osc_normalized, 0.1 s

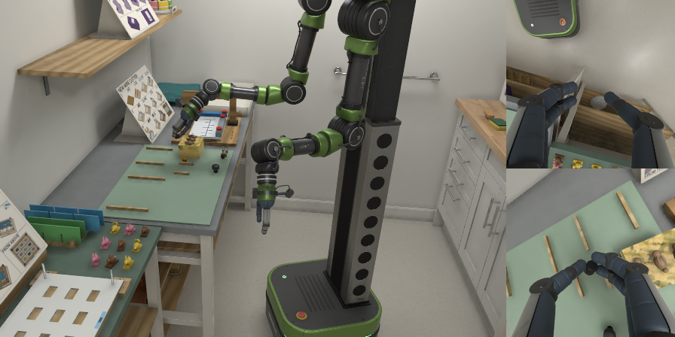R 635 -257 150, 50 -13 -86, -58 -78 -22, 9, tips 0 -14 145, 12 10 145, -12 14 147. L 426 408 107, 1 -9 -100, 15 98 -8, 39, tips 0 29 146, 12 -28 147, -12 -28 147. Base. Camera 772 1613 949, -22 -86 -46, -97 23 3

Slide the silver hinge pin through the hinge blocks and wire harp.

[0.116, 0.073, 0.081, 0.164, 0.062, -0.018, 1.00, 0.000, 0.021, -0.004, 0.000, -0.014, -0.005, 0.000, -0.013, -0.007, 0.106, -0.136, -0.020, -0.008, -0.015, -0.113, 0.61, 0.000, 0.061, 0.024, 0.000, -0.049, 0.011, 0.000, -0.049, 0.011, 0.000, 0.000, 0.000]
